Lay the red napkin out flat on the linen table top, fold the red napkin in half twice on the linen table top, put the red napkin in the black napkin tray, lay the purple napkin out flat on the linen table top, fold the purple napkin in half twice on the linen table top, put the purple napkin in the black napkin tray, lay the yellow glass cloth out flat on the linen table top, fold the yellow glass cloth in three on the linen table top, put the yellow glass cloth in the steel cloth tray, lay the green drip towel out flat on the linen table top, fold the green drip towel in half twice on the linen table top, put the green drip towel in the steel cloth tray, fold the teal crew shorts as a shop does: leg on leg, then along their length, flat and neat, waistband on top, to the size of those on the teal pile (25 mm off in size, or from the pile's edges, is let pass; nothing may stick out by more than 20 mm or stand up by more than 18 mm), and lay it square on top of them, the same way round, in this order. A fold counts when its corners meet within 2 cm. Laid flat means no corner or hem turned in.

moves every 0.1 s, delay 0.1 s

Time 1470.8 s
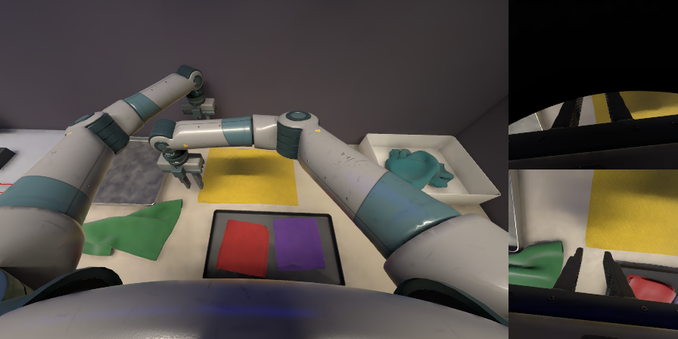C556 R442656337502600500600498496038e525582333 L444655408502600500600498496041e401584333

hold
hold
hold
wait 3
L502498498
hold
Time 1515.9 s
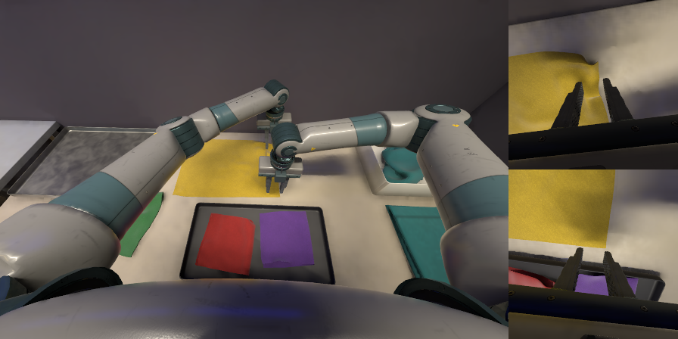C556 R517653332498600500600502496039e602576331 L519658390503600500600497497038e449590338

hold
hold
hold
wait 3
L498499499
hold
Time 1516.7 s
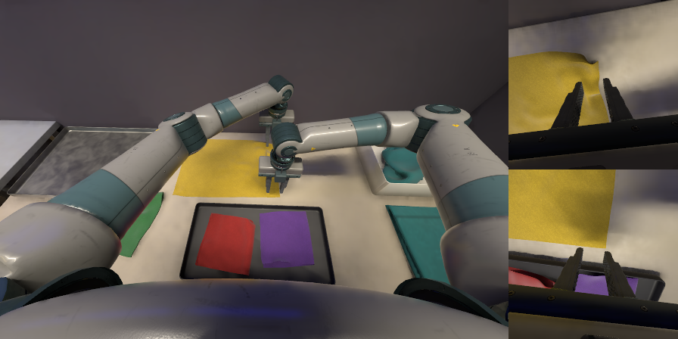C556 R517653332498600500600502496039e602576331 L519655391500600500600500497038e451588339

hold
hold
hold
L499501504500502500495
L500503509500505500483
L501507517500510500500
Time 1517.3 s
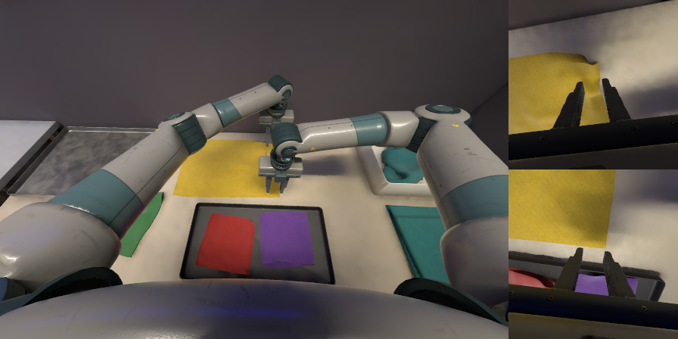C556 R517653332498600500600502496039e603576331 L519655391500600500600500495022e451588339

L503510522500515500488
L503513521500518500500
L501514516500518500500
L500514508501513500500
L499513502
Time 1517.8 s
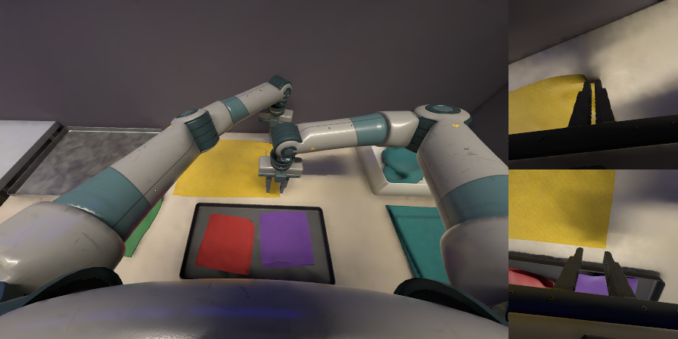C556 R517653332498600500600502496039e602576331 L520661399499600499597500474007e460585339

L498510497
L497506494
L497503492
L496502490
L496502490
